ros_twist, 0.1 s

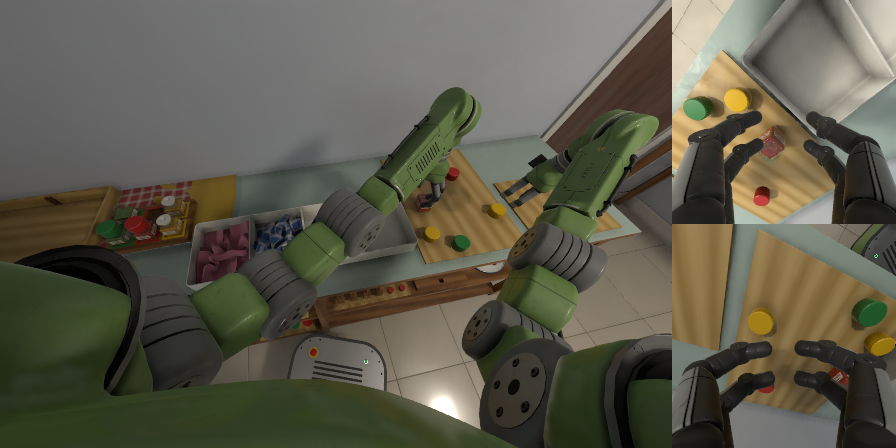R 611 -450 137, 15 14 -98, -68 73 0, 21, tips 18 -19 130, 18 18 131, -18 18 130, -18 -18 131. L 562 -161 150, 0 0 -100, 44 90 0, 48, tips 19 32 147, 18 -32 146, -18 -32 147, -18 32 147. Base. Head 9 57. Camera 104 7 663, 53 8 -84, 15 -99 0

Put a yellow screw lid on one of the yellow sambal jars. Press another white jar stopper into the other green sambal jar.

right_twist: {linear: {x: 0.000, y: 0.000, z: 0.000}, angular: {x: 0.00, y: 0.00, z: 0.00}}
right_gripper: {position: 0.022}
right_thumb: {thumb_x: 0.000, thumb_y: 0.000, thumb_z: 0.000}
right_index: {index_x: 0.000, index_y: 0.000, index_z: 0.000}
right_middle: {middle_x: 0.000, middle_y: 0.000, middle_z: 0.000}
right_ring: {ring_x: 0.000, ring_y: 0.000, ring_z: 0.000}
left_twist: {linear: {x: 0.003, y: 0.000, z: -0.001}, angular: {x: 0.00, y: 0.00, z: 0.00}}
left_gripper: {position: 0.048}
left_thumb: {thumb_x: 0.000, thumb_y: 0.000, thumb_z: 0.000}
left_index: {index_x: 0.000, index_y: 0.000, index_z: 0.000}
left_middle: {middle_x: 0.000, middle_y: 0.000, middle_z: 0.000}
left_ring: {ring_x: 0.000, ring_y: 0.000, ring_z: 0.000}
cmd_vel: {linear: {x: 0.083, y: -0.248}, angular: {z: -0.08}}
head: {pan: 0.00, tilt: 0.00}
